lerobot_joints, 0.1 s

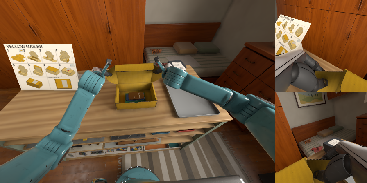R joints 66 38 -65 113 11 -83 135, 615 -144 991, 62 48 -62, 61 -79 0, 4, tips 15 39 124, 21 54 126, 4 62 125. L joints 40 12 -32 114 -11 -88 103, 607 123 992, 63 -47 -62, -59 -81 1, 0, tips 14 -41 124, 21 -52 125, 4 -59 125. Torso joints 278. Base. Head -4 48. Camera 158 -5 1331, 67 -5 -74, -7 -100 0
{"right_j1.pos": 65.7, "right_j2.pos": 37.6, "right_j3.pos": -64.6, "right_j4.pos": 113.5, "right_j5.pos": 10.6, "right_j6.pos": -82.6, "right_j7.pos": 135.0, "right_grip.pos": 4, "right_thumb_x.pos": 15.0, "right_thumb_y.pos": 38.9, "right_thumb_z.pos": 124.3, "right_index_x.pos": 20.9, "right_index_y.pos": 54.4, "right_index_z.pos": 125.6, "right_middle_x.pos": 4.2, "right_middle_y.pos": 61.8, "right_middle_z.pos": 125.1, "left_j1.pos": 40.4, "left_j2.pos": 12.3, "left_j3.pos": -31.8, "left_j4.pos": 114.0, "left_j5.pos": -10.6, "left_j6.pos": -87.7, "left_j7.pos": 103.3, "left_grip.pos": 0, "left_thumb_x.pos": 13.8, "left_thumb_y.pos": -40.7, "left_thumb_z.pos": 123.5, "left_index_x.pos": 20.7, "left_index_y.pos": -52.1, "left_index_z.pos": 125.1, "left_middle_x.pos": 3.9, "left_middle_y.pos": -59.4, "left_middle_z.pos": 124.9, "t1.pos": 277.6, "forward.pos": 0.0, "left.pos": 0.0, "turn_left.pos": 0.0, "pan.pos": -4.0, "tilt.pos": 48.1}

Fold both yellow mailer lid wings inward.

{"right_j1.pos": 64.8, "right_j2.pos": 30.2, "right_j3.pos": -67.8, "right_j4.pos": 113.4, "right_j5.pos": 1.3, "right_j6.pos": -95.3, "right_j7.pos": 141.5, "right_grip.pos": 0, "right_thumb_x.pos": 18.0, "right_thumb_y.pos": 59.4, "right_thumb_z.pos": 114.7, "right_index_x.pos": 19.4, "right_index_y.pos": 35.6, "right_index_z.pos": 117.7, "right_middle_x.pos": 4.3, "right_middle_y.pos": 53.7, "right_middle_z.pos": 122.0, "left_j1.pos": 40.8, "left_j2.pos": 7.8, "left_j3.pos": -39.1, "left_j4.pos": 112.2, "left_j5.pos": -23.7, "left_j6.pos": -93.7, "left_j7.pos": 111.8, "left_grip.pos": 0, "left_thumb_x.pos": 20.0, "left_thumb_y.pos": -69.3, "left_thumb_z.pos": 108.8, "left_index_x.pos": 18.8, "left_index_y.pos": -30.2, "left_index_z.pos": 114.9, "left_middle_x.pos": 5.0, "left_middle_y.pos": -48.6, "left_middle_z.pos": 120.1, "t1.pos": 277.8, "forward.pos": 0.1, "left.pos": -0.1, "turn_left.pos": 0.0, "pan.pos": -3.9, "tilt.pos": 48.1}
